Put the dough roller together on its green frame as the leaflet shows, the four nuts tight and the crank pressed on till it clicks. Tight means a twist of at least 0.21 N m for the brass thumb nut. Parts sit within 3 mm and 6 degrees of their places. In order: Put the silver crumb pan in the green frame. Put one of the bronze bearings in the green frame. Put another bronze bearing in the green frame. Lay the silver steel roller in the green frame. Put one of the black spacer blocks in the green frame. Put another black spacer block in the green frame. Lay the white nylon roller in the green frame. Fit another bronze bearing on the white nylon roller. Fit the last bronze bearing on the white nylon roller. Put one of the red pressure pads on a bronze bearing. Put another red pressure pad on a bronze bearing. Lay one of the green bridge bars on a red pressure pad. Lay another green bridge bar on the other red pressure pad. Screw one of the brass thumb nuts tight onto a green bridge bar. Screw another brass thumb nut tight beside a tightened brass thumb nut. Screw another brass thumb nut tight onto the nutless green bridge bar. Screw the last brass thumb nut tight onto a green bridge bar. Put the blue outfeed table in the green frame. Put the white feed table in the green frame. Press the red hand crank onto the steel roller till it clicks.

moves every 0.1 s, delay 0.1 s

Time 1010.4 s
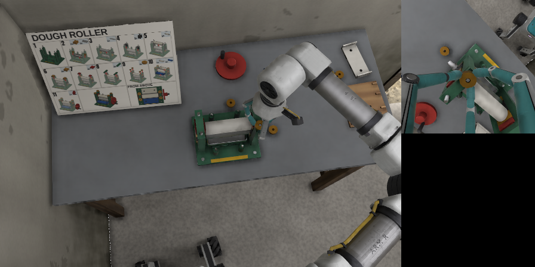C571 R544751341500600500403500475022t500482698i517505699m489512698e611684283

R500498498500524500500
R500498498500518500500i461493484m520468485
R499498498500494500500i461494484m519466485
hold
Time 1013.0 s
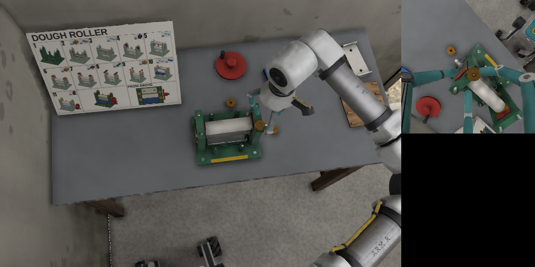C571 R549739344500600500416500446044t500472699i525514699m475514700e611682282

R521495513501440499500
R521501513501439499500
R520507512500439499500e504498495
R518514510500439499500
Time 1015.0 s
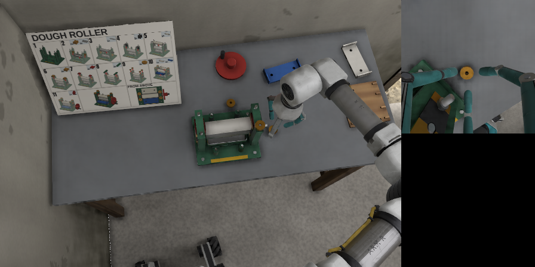C571 R563781352500600500547500412044t500472699i525514699m475514700e612691280

R496523499
R497522498
R499519498
R500514498e498503502
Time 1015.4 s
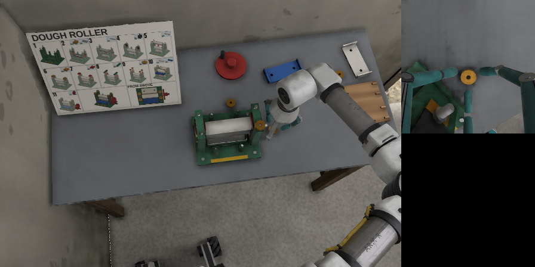C571 R562789352500600500549500413044t500472699i525514699m475514700e611693281

R499508499e499501501
R499503499e500500500
Re500499500
hold
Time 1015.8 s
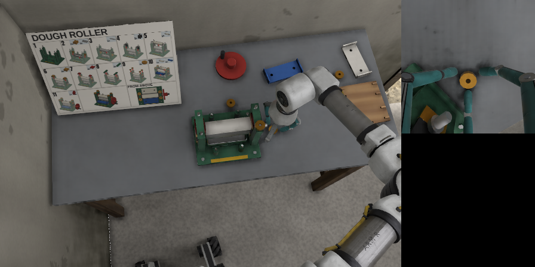C571 R562791352500600500549500413044t500472699i525514699m475514700e611693281

hold
hold
Rt500505500i496497500m505497500
Rt500511500i491495500m510495500
Rt500505499i494497499m507496498
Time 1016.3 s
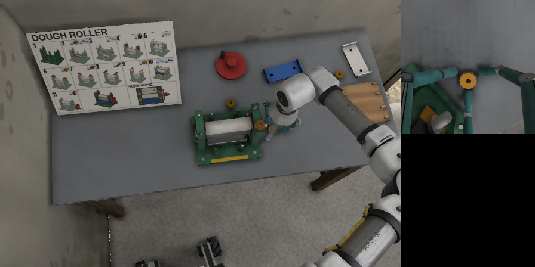C571 R562791352500600500549500413039t500475699i523513699m478513700e611693281

Rt500516495i480488493m521488492
Rt500502500i498499500m499500500
Rt500507499i492495498m508495498
Rt500519494i477487491m523486491
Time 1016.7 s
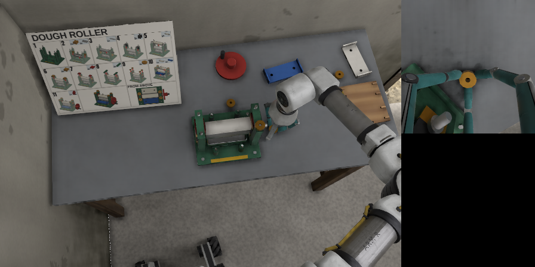C571 R562791352500600500549500413026t500481699i516510699m484510699e611693281

Rt500530487i463478481m539477480
Rt500528488i467480483m534480482
Rt500524491i471480486m530481485
Rt500521492i473480486m528481486
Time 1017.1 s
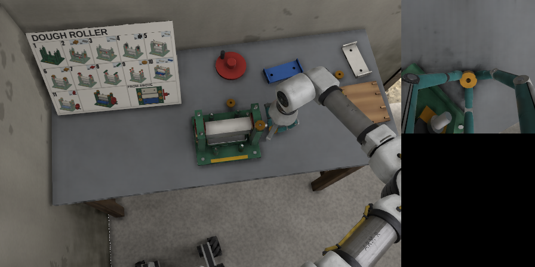C571 R562791352500600500549500413022t500483698i514511698m486510698e611693281

hold
Ri473481487m527481487
Rt500523492i472481486m528481486
R499496499t500524491i471480485m530481485
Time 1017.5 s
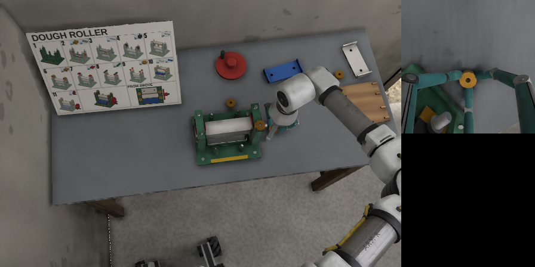C571 R562791352500600500549500413022t500482698i515510698m486509698e611693281

R498487498
R498474498
R498457498
R498443499
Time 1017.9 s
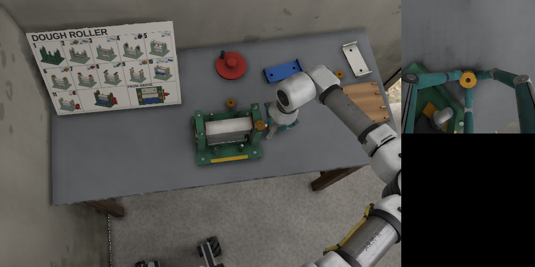C571 R562786352500600500549500413022t500482698i515510698m486509698e612691280

R497436498
R496436497500498500500
R496444498500488500500i471479485m530480485
R495455500500475500500
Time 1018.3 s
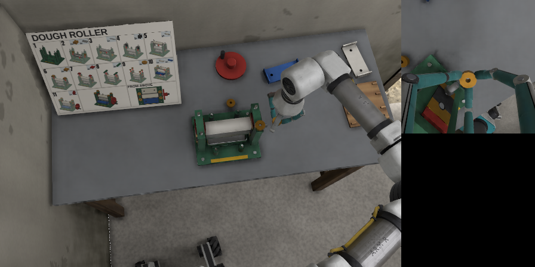C571 R561766351500600501550501413022t500482698i515510698m486509698e613686279

R494466501500459499500
R492472502500447499500
R492477501500441499500
R491479501499439500500
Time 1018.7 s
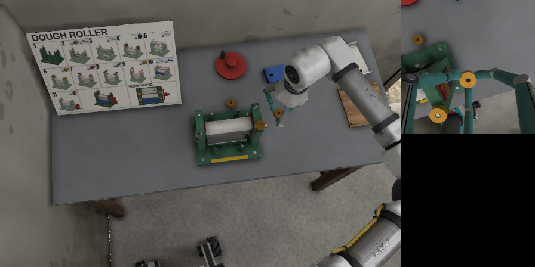C571 R559754352500600501585500447022t500482698i515509698m486509698e612685281

R490481501499438500500m529479485e495494507
R489483501500438500500
R488485501500438500500
R487486501500438500500
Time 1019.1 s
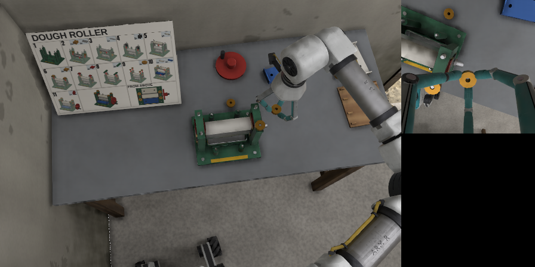C571 R556748353500600500598500517022t500482698i515509698m486509698e610683283

R486488502500437500500
R484490503500437500500
R482492503500438500500
R480493502501438500500
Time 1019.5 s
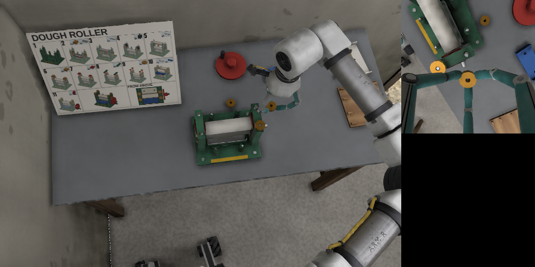C571 R551745354500600500561500580022t500482698i515509698m486509698e607683287

R478495502501439500500
R477497502501444500500
R482503502500460499500i472478485
R488508501
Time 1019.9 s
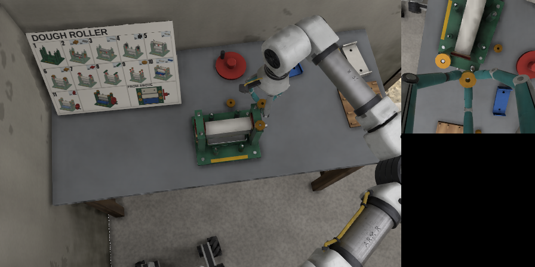C571 R544744356499600500496500600022t500482698i515509698m486509698e603683291

R494508500500492500500
hold
hold
Ri471479485m528478484
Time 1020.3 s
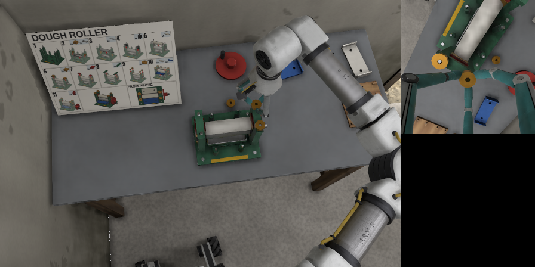C571 R542747356500600500484500599022t500481698i515508698m487508698e603684291

hold
hold
R500499499500492500500t500526491i470479485e500498500
R500500499500483499500t500527490i469478484m529478484
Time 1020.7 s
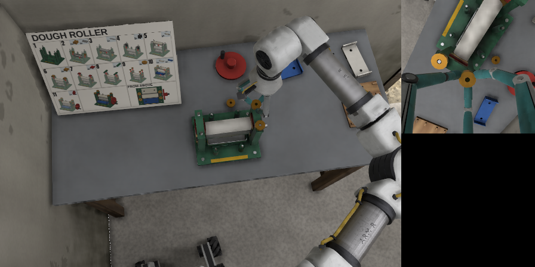C571 R542747356499600500483500599022t500481698i515508698m487508698e603684291

R500501500500477499500
R499501500500476500500
R499500500500483500500
R499499499
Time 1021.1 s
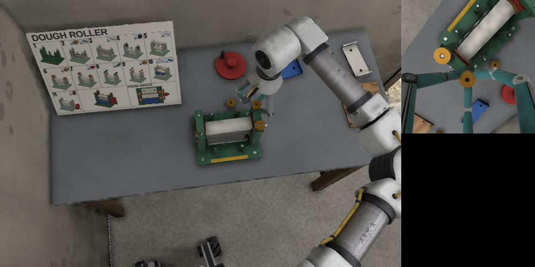C571 R542747357500600500459500591022t500481698i515508698m486508698e602684292

hold
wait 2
R500498499
R501498500t500526491i471478484
R501498501
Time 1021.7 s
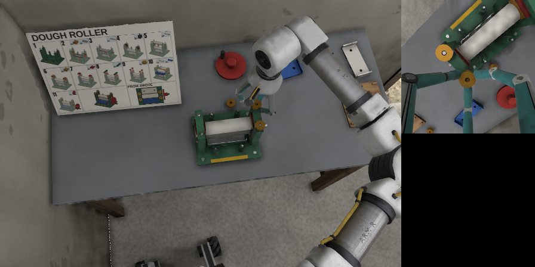C571 R542747357500600500455500589022t500481698i515508698m486508698e602684292

R501499501
R500501500
R499503499
R499504498m528478485
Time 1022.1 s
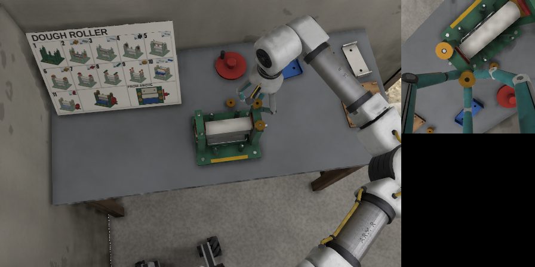C571 R542748358500600500455500589022t500481698i515508698m486507698e602684292

R500505498
R500507498
R500498499t500527490m529478484
hold
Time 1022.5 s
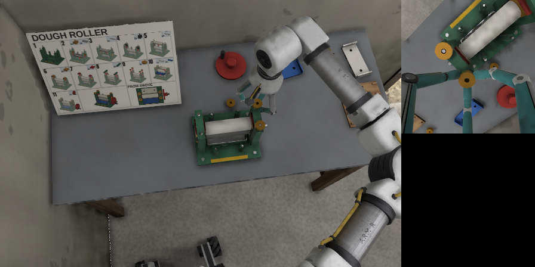C571 R542748357500600500455500589022t500481698i514508697m486507698e602684292

hold
R499499498
hold
Rt500528490i472478486
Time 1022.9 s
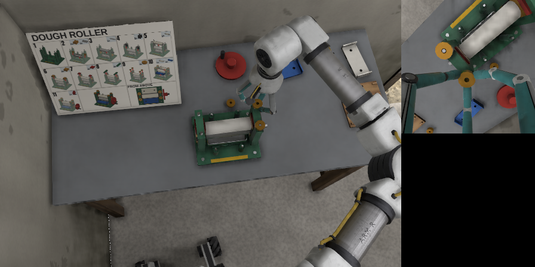C571 R542748357500600500455500589022t500480698i514507697m486507698e602684292

R500498498t500529489i471477484m531477482
R500497498m531477483
R499496498
R498496498t500530489
R497497498
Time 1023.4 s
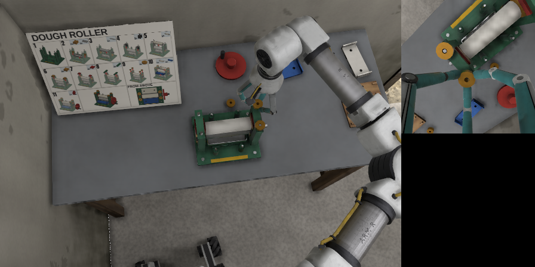C571 R543747357500600500455500589022t500480698i514507697m486506698e602684292

R497499498
R498501498
R499504498
R500505499
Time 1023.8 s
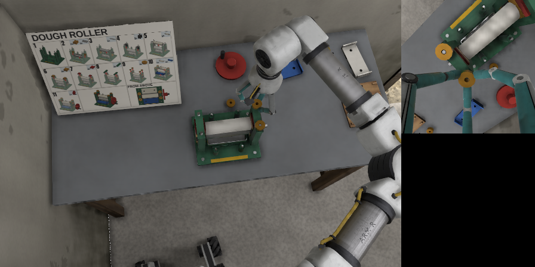C571 R542748357500600500455500589022t500480698i515507697m486506698e602684292

R500505499t500529489i472477485m530478483
R499504499
R499503499
R499502499
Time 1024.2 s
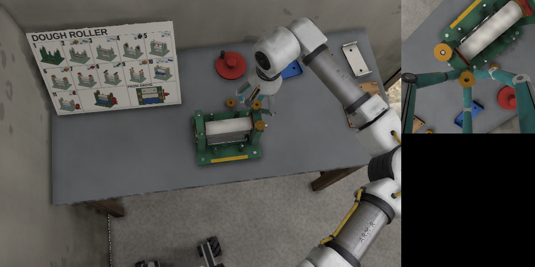C571 R542750357500600500455500589022t500480698i515507697m486506698e602685292

Rt500530489i470476484m531477483
hold
hold
R499500498500525500500
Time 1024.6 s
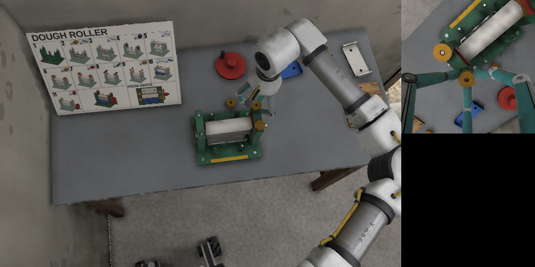C571 R542750357500600500455500589022t500480698i515507697m486506698e602685292

R499501498500550500500
R499501498500569500500
R499501498501574500500
R498501498501576500500
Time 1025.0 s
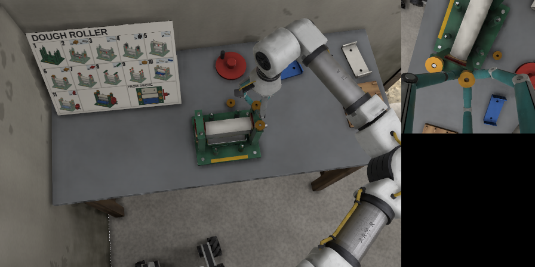C571 R543750357500600500520500598022t500480698i515507697m486507698e602686292

R497500498501576500500i471477485
R497500499500577500500e501500499
R497501499500577500500
R496501499501577500500
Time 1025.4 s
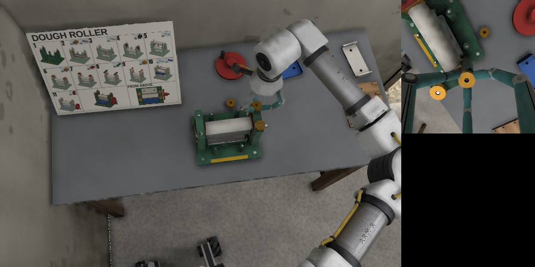C571 R543750357500600500589500545022t500480698i514507697m486507698e602686292

R496501500501576500500
R496500501501576500500i473476485m531477483
R496500501501576500500
R496500501501577500500
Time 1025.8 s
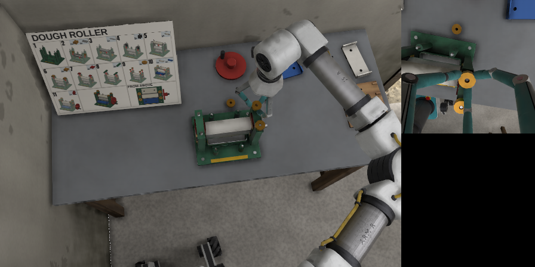C571 R543750356500600500591500459022t500481698i514508698m485508698e602686292

R496500502501577500500t500530489e501500499
R497500502501577500500
R498500503501577500500t500527490m529475483
R499500502501577500500
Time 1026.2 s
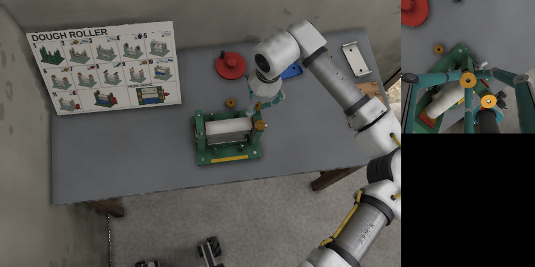C571 R542750356501600500524500403022t500482698i516509698m487509698e602687292

R500500502501577501500t500526490i472476485m527474484
R500500502501576500500
R500500501500576500500
R500500501500577500500e501500499
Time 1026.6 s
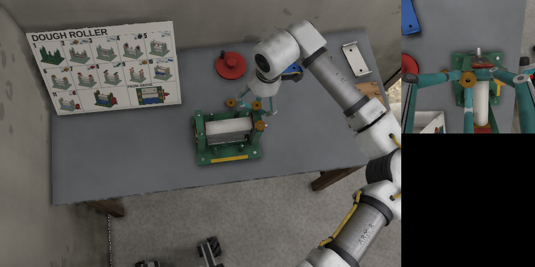C571 R542750356500600500439500421022t500482698i516508698m487509698e602688292

R501500501501577500500
R501500501501577500500
R501500501500577500500
R501500500500577500500
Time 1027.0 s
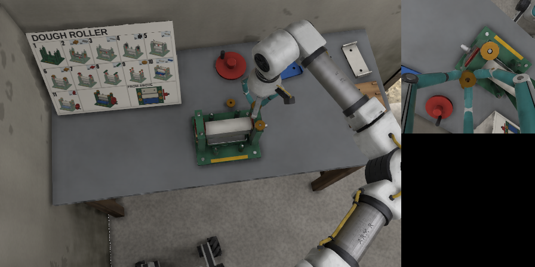C571 R542750357500600500400500498022t500481698i516507698m487508698e602688292

R501500499500573500500
R500500499501552500500t500528490i470478485m526474484
hold
R500500499500510500500
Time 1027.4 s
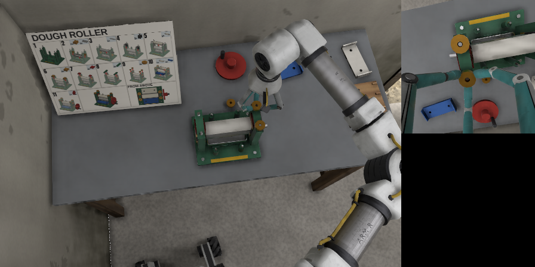C571 R542750357500600500420500560022t500481698i516507698m487507698e602688291

hold
hold
hold
R499499499
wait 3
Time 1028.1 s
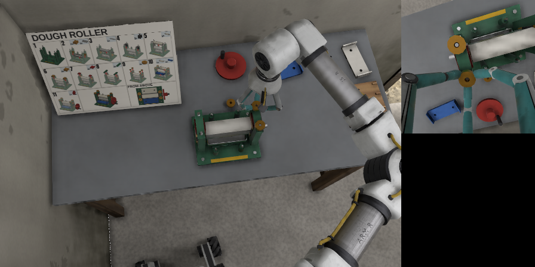C571 R542750357500600500422500562022t500480698i515507698m486507698e602688292

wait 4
Rt500521493i479485491m520483490
R500500499500495500500t500506499i494495498m506494498
R500500499500474500500t500499500i501500500m499500500
R500500499500450500500t500499500i501500500m499501500
R500500499501433500500t500498500i502500500m499501500
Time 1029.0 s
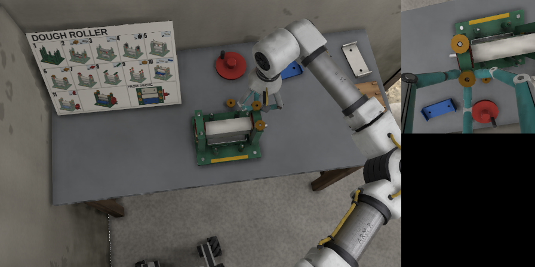C571 R542750357500600500408500540026t500478699i517509698m485507698e602689292

R500500498501427500500t500498500i502500500m498501500
R500499498500425500500m498501500
R500499498500425500500i500498499
R499499499500424500500t500502500
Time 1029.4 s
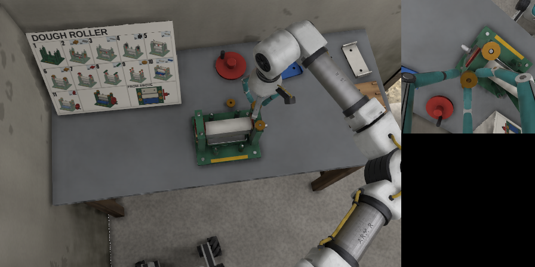C571 R542751357500600500410500456031t500476699i520510699m483509698e602689291

R499499499501424500500
R499498499501424500500e501495500
R499498498501424499500i499499500
R499497499500424499500i498498500
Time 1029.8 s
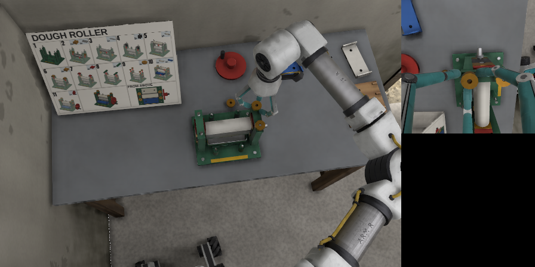C571 R542751357500600500479500402030t500478699i520509698m482509698e602687291

R500498498500425499500
R500498498500425500500
R500499498500424500500
R500498499500424500500i499500499
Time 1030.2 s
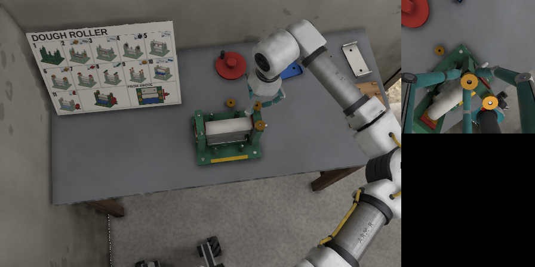C571 R542751357500600500563500423029t500478699i519508698m481509699e602687291

R499498500500424500500i500501500m503500499
R499499500500425500500
R500499499500424500500
R501499499500424500500m506501499e502497498
